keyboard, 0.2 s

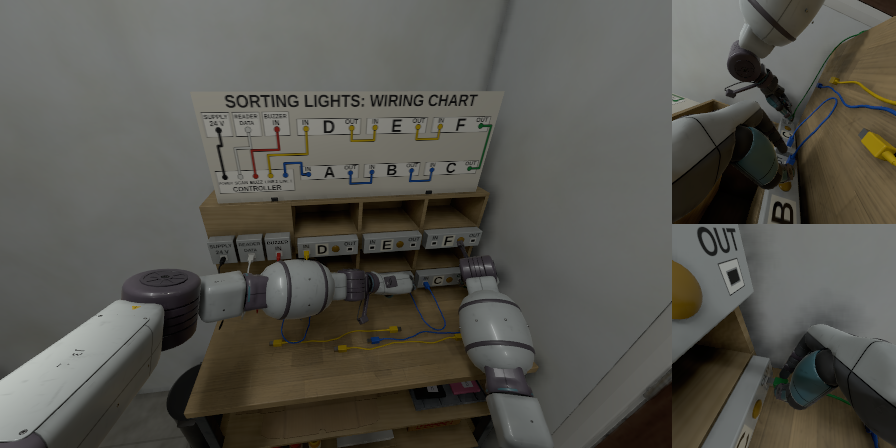R 490 638 701, -13 84 53, 99 8 11, 2, tips 23 43 153, 24 74 154, 9 56 78. L 230 617 649, 34 72 61, -92 40 5, 11, tips 22 -36 153, 24 -80 155, 9 -55 93. Base. Head 0 29. Camera 695, 0 48 88, 100 0 0

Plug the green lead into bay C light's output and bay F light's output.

R> x2 thumb 1 1 0 index 1 -2 -1
